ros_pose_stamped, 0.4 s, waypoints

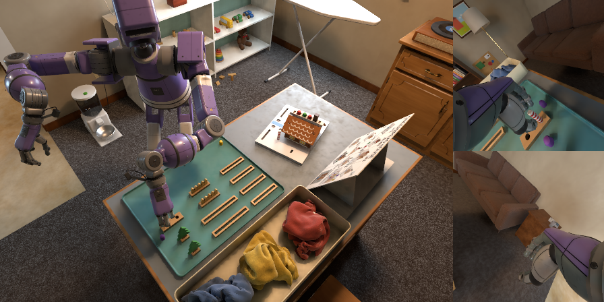R 458 -367 1002, 0 0 -100, 90 -43 0, 34, tips 15 22 125, 24 71 126, 6 71 125, -10 40 66. L 658 96 893, 2 2 -100, -93 -37 -3, 27, tips 15 -26 124, 24 -68 125, 7 -67 125, -10 -41 66. Base. Camera 1143 317 1816, -65 1 -76, 1 100 -1
right_pose: {position: {x: 0.4580, y: -0.3672, z: 1.0017}, orientation: {x: -0.845, y: -0.535, z: -0.001, w: 0.001}}
right_gripper: {position: 0.0335}
right_thumb: {thumb_x: 0.0152, thumb_y: 0.0222, thumb_z: 0.1249}
right_index: {index_x: 0.0237, index_y: 0.0706, index_z: 0.1259}
right_middle: {middle_x: 0.0061, middle_y: 0.0709, middle_z: 0.1255}
right_ring: {ring_x: -0.0098, ring_y: 0.0403, ring_z: 0.0662}
left_pose: {position: {x: 0.6581, y: 0.0956, z: 0.8934}, orientation: {x: -0.827, y: 0.561, z: -0.006, w: 0.013}}
left_gripper: {position: 0.0268}
left_thumb: {thumb_x: 0.0149, thumb_y: -0.0258, thumb_z: 0.1241}
left_index: {index_x: 0.0238, index_y: -0.0677, index_z: 0.1252}
left_middle: {middle_x: 0.0068, middle_y: -0.0675, middle_z: 0.1248}
left_ring: {ring_x: -0.0098, ring_y: -0.0406, ring_z: 0.0656}
base: {forward: 0.0000, left: 0.0000, turn_left: 0.000}

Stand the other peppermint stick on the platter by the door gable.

right_pose: {position: {x: 0.4578, y: -0.3670, z: 1.0014}, orientation: {x: -0.846, y: -0.533, z: -0.001, w: 0.000}}
right_gripper: {position: 0.0331}
right_thumb: {thumb_x: 0.0153, thumb_y: 0.0222, thumb_z: 0.1249}
right_index: {index_x: 0.0237, index_y: 0.0707, index_z: 0.1259}
right_middle: {middle_x: 0.0060, middle_y: 0.0708, middle_z: 0.1255}
right_ring: {ring_x: -0.0098, ring_y: 0.0403, ring_z: 0.0655}
left_pose: {position: {x: 0.6582, y: 0.0958, z: 0.8936}, orientation: {x: -0.827, y: 0.562, z: -0.009, w: 0.010}}
left_gripper: {position: 0.0180}
left_thumb: {thumb_x: 0.0149, thumb_y: -0.0298, thumb_z: 0.1241}
left_index: {index_x: 0.0238, index_y: -0.0637, index_z: 0.1252}
left_middle: {middle_x: 0.0068, middle_y: -0.0635, middle_z: 0.1248}
left_ring: {ring_x: -0.0099, ring_y: -0.0406, ring_z: 0.0657}
base: {forward: -0.0001, left: 0.0001, turn_left: 0.000}
